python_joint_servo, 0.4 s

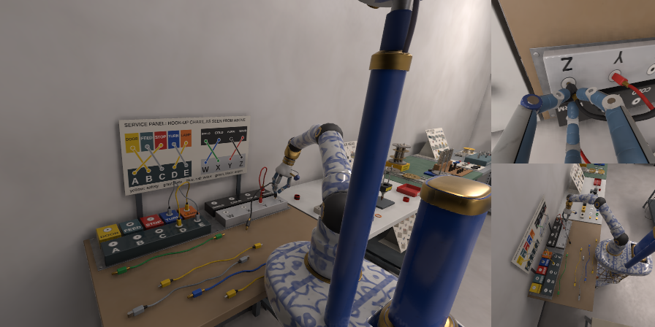R joints 45 58 22 61 -3 64 -88, 598 -281 91, 15 23 -96, 53 80 28, 13, tips 0 -14 147, 13 7 147, -13 7 147. Torso joints 577. Base. Camera -284 596 611, 76 -58 -30, -59 -81 6
arm.servo_j([0.785, 1.008, 0.387, 1.059, -0.049, 1.109, -1.537])
arm.gripper.move(0.013)
arm.move_thumb(0.000, -0.014, 0.147)
arm.move_index(0.013, 0.007, 0.147)
arm.move_middle(-0.013, 0.007, 0.147)
torso.move(0.577)
base.move(0.000, 0.000, 0.000)

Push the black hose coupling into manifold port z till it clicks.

arm.gripper.move(0.003)
arm.move_thumb(0.000, -0.010, 0.147)
arm.move_index(0.008, 0.004, 0.146)
arm.move_middle(-0.009, 0.005, 0.146)
